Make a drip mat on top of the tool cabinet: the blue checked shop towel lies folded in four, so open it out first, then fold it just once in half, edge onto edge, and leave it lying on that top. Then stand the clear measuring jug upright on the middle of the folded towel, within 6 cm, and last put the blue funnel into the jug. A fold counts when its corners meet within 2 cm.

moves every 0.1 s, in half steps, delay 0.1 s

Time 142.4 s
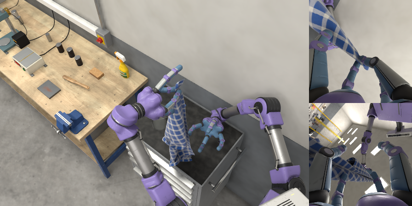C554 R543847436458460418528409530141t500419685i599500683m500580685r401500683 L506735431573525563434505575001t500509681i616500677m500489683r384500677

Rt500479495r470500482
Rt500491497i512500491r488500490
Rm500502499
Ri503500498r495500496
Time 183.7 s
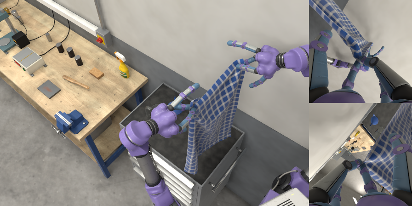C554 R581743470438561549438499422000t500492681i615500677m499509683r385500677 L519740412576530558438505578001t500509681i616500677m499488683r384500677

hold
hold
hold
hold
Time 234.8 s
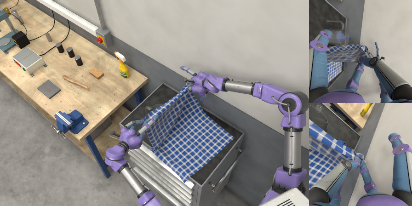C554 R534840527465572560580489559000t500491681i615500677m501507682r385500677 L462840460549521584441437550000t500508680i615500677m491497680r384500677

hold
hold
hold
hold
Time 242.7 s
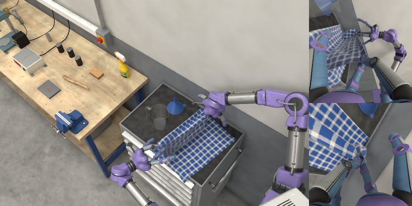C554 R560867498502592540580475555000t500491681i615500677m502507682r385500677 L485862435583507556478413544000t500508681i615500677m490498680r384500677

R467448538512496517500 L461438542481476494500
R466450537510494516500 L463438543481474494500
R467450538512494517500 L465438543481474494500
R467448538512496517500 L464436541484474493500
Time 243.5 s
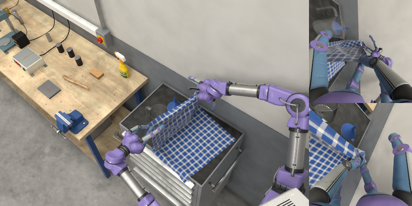C554 R546845514480582553581483556000t500491681i615500677m501507682r385500677 L469837452561518577453430553000t500507680i615500677m489498680r384500677

R473460530509496513500 L472450533491474491500
R480470524507496510500 L477462527494480495500
R490484513504498506500 L486478516497488497500
hold
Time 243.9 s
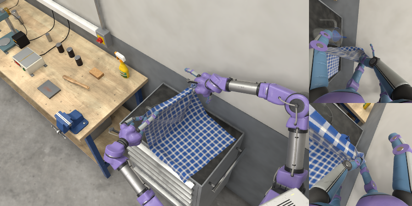C554 R540837521471576558581487557000t500491681i615500677m501507682r385500677 L463827460548521585441436549000t500507680i615500677m489497680r384500677

R500500500502500501500
hold
hold
hold
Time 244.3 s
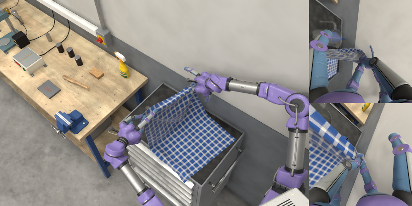C554 R539836521470575559581487557000t500491681i615500677m501507682r385500677 L462826460547520586439437548000t500507680i615500677m489497680r384500677

hold
hold
hold
hold
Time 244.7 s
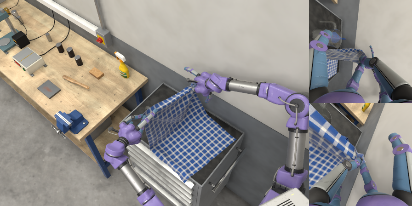C554 R539836521470575559581487557000t500491681i615500677m501507682r385500677 L462826460547520586439437548000t500507680i615500677m489497680r384500677

hold
hold
hold
hold
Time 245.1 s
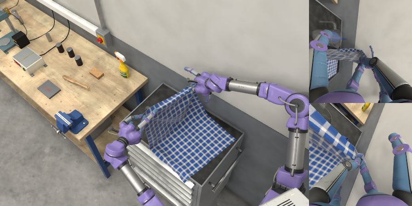C554 R539836521470575559581487557000t500491681i615500677m501507682r385500677 L462826460547520586439437548000t500507680i615500677m489497680r384500677

hold
hold
hold
hold
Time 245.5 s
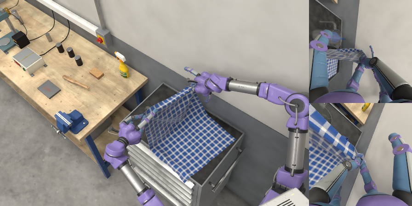C554 R539836521470575559581487557000t500491681i615500677m501507682r385500677 L462826460547520586439437548000t500507680i615500677m489497680r384500677

hold
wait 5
L501518498500502504500
L501536498501502507500
R503504499498500499500 L502544496503504508500
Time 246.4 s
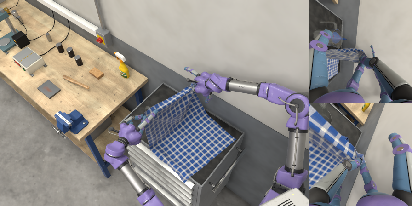C554 R539836521470575559581487557000t500491681i615500677m501507682r385500677 L462828460547521586441435548000t500507680i615500677m489497680r384500677

R509510495496502498500 L505542494504506506500
R515520487495502496500 L511542485505510504500
R521530479493502492500 L516544479505512502500
R523536473492502490500 L519542471505514502500
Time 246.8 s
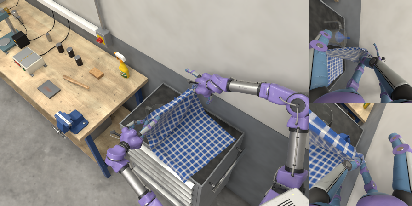C554 R542839519473577557581487557000t500491681i615500677m501507682r385500677 L464838458551520584446432549000t500507680i615500677m489497680r384500677

R523538473492502490500 L523542469506516501500
R523538473492502488500 L525540469508518501500
R523538473491504487500 L525542469507518503500
R523536473491504487500 L525540469507516503500
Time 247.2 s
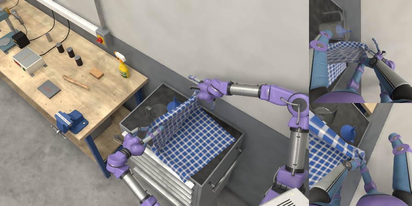C554 R547847514480583553581484557000t500491681i615500677m501507682r385500677 L469846452559517579453428551000t500507680i615500677m489498680r384500677

R523536473492502488500 L525542469509516504500
R523538473492502488500 L525542469510516502500
R523538473491502487500 L525540469510514502500
R523536473491502487500 L525540469509514504500
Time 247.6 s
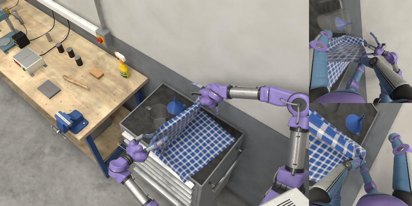C554 R552855508488587548580480556000t500491681i615500677m501507682r385500677 L475855445567514573460424551000t500507680i615500677m489498680r384500677

R523536473492502488500 L527542470511514505500
R523538473492502490500 L527542470513514506500
R523538473492502490500 L525542469513514506500
R525536474492502488500 L524540471511514505500
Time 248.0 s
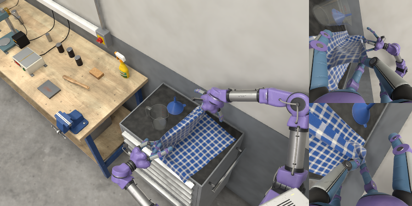C554 R557863502496590542579477557000t500491681i615500677m502507682r385500677 L480864439573511568468418547000t500508680i615500677m489498680r384500677

R522536475492500488500 L524540471512512503500
R521532479493500490500 L520536474512510503500
R517526481495500491500 L518530480509508504500
R509514489 L510516487505506502500
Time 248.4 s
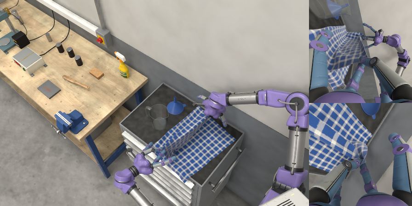C554 R562871497502592538578474558000t500491681i615500677m502507682r385500677 L485872433577507563474413542000t500508680i615500677m490498680r384500677

hold
hold
hold
hold
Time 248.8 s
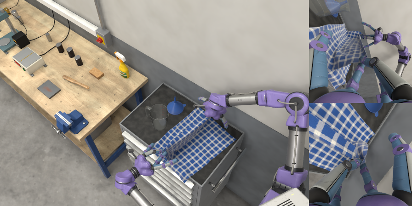C554 R563872496504593538577473558000t500491681i615500677m502507682r385500677 L486873432578507562475412541000t500508680i615500677m490498680r384500677

hold
L500500500
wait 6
R495490506501500503500 L491482509496496500500
R490476513503502503500 L482464520492490499500
R485464518506502507500 L476448529488488497500
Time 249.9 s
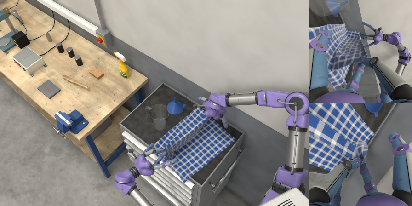C554 R562871496503593538577474558000t500491681i615500677m502507682r385500677 L486872432578507562475413542000t500508680i615500677m489498680r384500677

R482458520507500510500 L473446532485486495500
R481456522507500510500 L471442535485484495500
R480456524508500510500 L473442536486482496500
R479456523508498510500 L472442533487480494500
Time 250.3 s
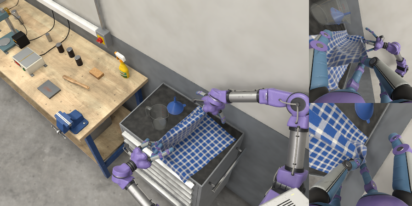C554 R559863500498591541579476556000t500491681i615500677m502507682r385500677 L480861439572512568468418548000t500507680i615500677m489498680r384500677

R480456524508498510500 L472442533487478494500
R480458524508500510500 L471444535487478494500
R480458524508500510500 L470446537487476494500
R480458524508498510500 L471448540488474492500
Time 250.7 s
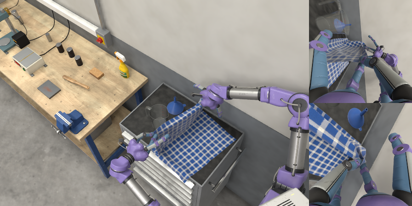C554 R554853505492588547581478555000t500491681i615500677m501507682r385500677 L474849447562516577457425550000t500507680i615500677m489498680r384500677

R480458526508498510500 L471448540490474493500
R478458525508498510500 L468448541492472494500
R480460526508498510500 L468450541492472494500
R480460526508496510500 L472452538494472493500
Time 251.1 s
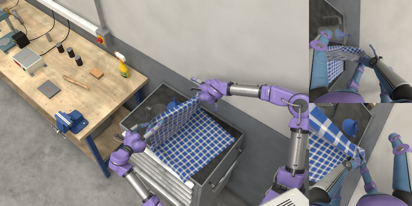C554 R549844511485584552582481555000t500491681i615500677m501507682r385500677 L467837456549520585445431547000t500507680i615500677m489497680r384500677

R480464524508496510500 L475454537496472494500
R485470519507498508500 L478464530498476495500
R490478513506500507500 L486474522500482496500
R495490506503500503500 L491488511499490497500
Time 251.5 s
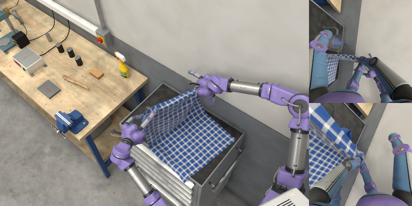C554 R545836516478580556582484555000t500491681i615500677m501507682r385500677 L461828463534521592434436539000t500506680i615500677m489497680r384500677

L497496503
hold
R500500500
hold
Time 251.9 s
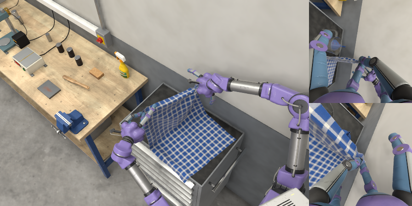C554 R544835517477579557582484555000t500491681i615500677m501507682r385500677 L460827465530521593432437537000t500506680i615500677m489497680r384500677

L500500500
hold
hold
hold
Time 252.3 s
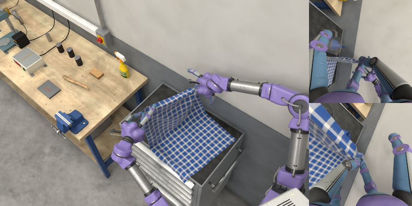C554 R544835517477579557582484555000t500491681i615500677m501507682r385500677 L460827465530521593432437536000t500506680i615500677m489497680r384500677

hold
hold
hold
hold
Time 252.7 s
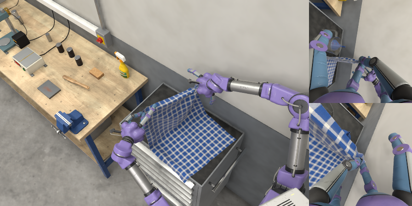C554 R544835517477579557582484555000t500491681i615500677m501507682r385500677 L460827465530521593432437536000t500506680i615500677m489497680r384500677

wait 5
L500514500
L497528501500498500500
L497536501
L500534500501498498500
L500534500500498500500
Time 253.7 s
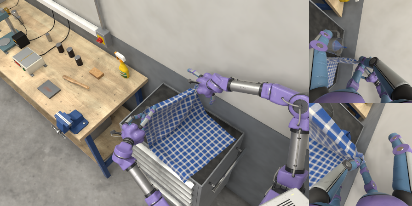C554 R544835517477579557582484555000t500491681i615500677m501507682r385500677 L460831465530521593431437536000t500506680i615500677m489497680r384500677

L499534502500496500500
L499530502
L500528500
L500518500
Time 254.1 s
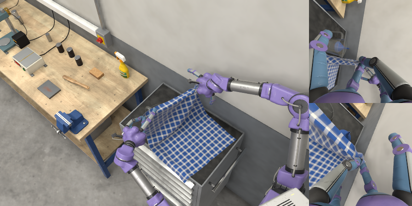C554 R544835517477579557582484555000t500491681i615500677m501507682r385500677 L460838465528520594430437534000t500506680i615500677m489497680r384500677

hold
hold
hold
hold
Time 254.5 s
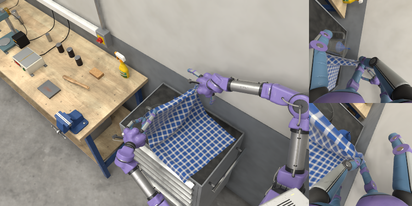C554 R544835517477579557582484555000t500491681i615500677m501507682r385500677 L460841465528520594430437534000t500506680i615500677m489497680r384500677

hold
hold
hold
hold
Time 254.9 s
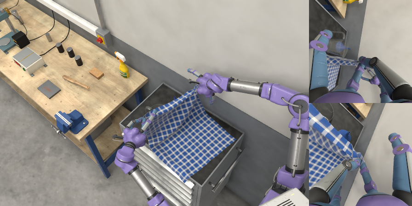C554 R544835517477579557582484555000t500491681i615500677m501507682r385500677 L460841465528520594430437534000t500506680i615500677m489497680r384500677

hold
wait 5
L498486499
L499472497
L501466498
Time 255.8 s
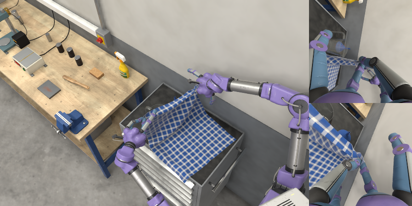C554 R544835517477579557582484555000t500491681i615500677m501507682r385500677 L460840465528520594430437534000t500506680i615500677m489497680r384500677

R501502498 L502472496497502501500
R506510492497500497500 L506492492499508502500
R512520483496502494500 L510516483501512503500
R515526481494502493500 L514532478503514503500
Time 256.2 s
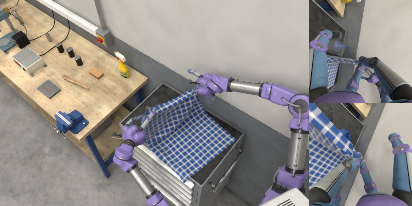C554 R545836516478580556582484555000t500491681i615500677m501507682r385500677 L460834464530521593432437536000t500506680i615500677m489498680r384500677

R518528480493502492500 L517532477503516503500
R518528480493502492500 L516532479503516503500
R516528479495502491500 L516530479503516503500
R516528479496502489500 L517532477505516502500
